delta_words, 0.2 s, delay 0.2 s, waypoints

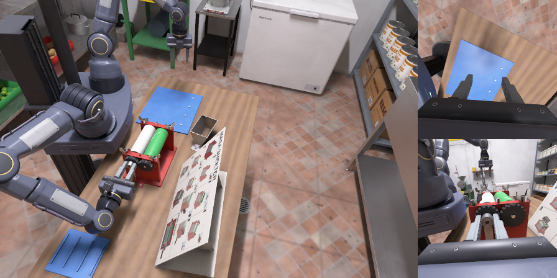R -221 818 598, 23 0 97, 97 0 -23, 23. L -82 718 1174, 0 100 0, 100 0 9, 60. Base. Camera 933, 6 73 68, 100 -8 0

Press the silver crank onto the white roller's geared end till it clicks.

R away 4 tipnear 1 close 13 L right 0 tipaway 0 B500500500
